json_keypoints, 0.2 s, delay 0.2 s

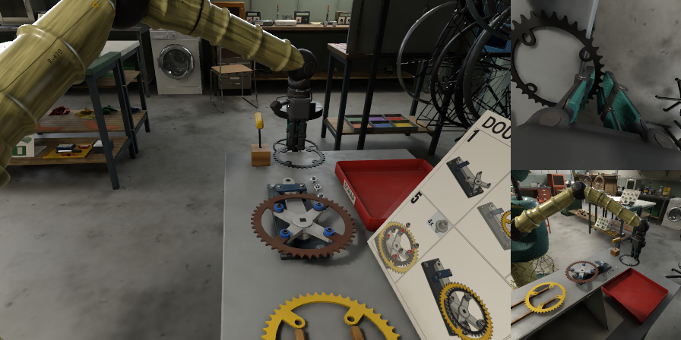R 925 -325 895, 0 0 -100, 80 59 0, 16. Base. Camera 75 -714 1312, 74 47 -48, 53 -85 0
{"arm": {"points": [924.6, -325.5, 1015.2, 910.3, -335.9, 895.2, 939.6, -314.3, 895.3]}, "base": [0.0, 0.0, 0.000]}

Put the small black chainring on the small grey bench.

{"arm": {"points": [924.3, -325.0, 1019.0, 903.8, -339.7, 898.9, 945.4, -309.5, 899.1]}}
